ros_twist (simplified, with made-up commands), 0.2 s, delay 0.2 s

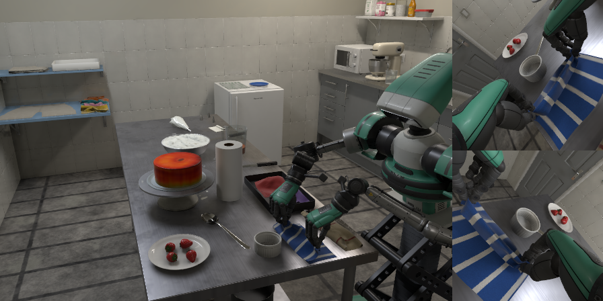R 558 -59 889, 2 1 -100, 93 37 2, 0, tips 14 37 125, 20 49 125, 4 50 125, -13 47 122, -27 49 109. L 537 111 906, 2 -1 -100, -94 35 -2, 0, tips 15 -37 125, 21 -49 125, 3 -47 126, -12 -47 122, -28 -49 109. Base. Camera 1156 1021 1594, -32 -89 -34, -94 34 -1

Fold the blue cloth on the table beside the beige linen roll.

right_twist: {linear: {x: -0.022, y: -0.005, z: -0.014}, angular: {x: 0.00, y: 0.00, z: 0.00}}
right_gripper: {position: 0.000}
right_thumb: {thumb_x: 0.000, thumb_y: 0.000, thumb_z: 0.000}
right_index: {index_x: 0.000, index_y: 0.000, index_z: 0.000}
right_middle: {middle_x: 0.000, middle_y: 0.000, middle_z: 0.000}
right_ring: {ring_x: 0.000, ring_y: 0.000, ring_z: 0.000}
right_little: {little_x: 0.000, little_y: 0.000, little_z: 0.000}
left_twist: {linear: {x: -0.033, y: 0.004, z: -0.031}, angular: {x: 0.00, y: 0.00, z: 0.00}}
left_gripper: {position: 0.000}
left_thumb: {thumb_x: 0.000, thumb_y: 0.000, thumb_z: 0.000}
left_index: {index_x: 0.000, index_y: 0.000, index_z: 0.000}
left_middle: {middle_x: 0.000, middle_y: 0.000, middle_z: 0.000}
left_ring: {ring_x: 0.000, ring_y: 0.000, ring_z: 0.000}
left_little: {little_x: 0.000, little_y: 0.000, little_z: 0.000}
cmd_vel: {linear: {x: 0.000, y: 0.000}, angular: {z: 0.00}}
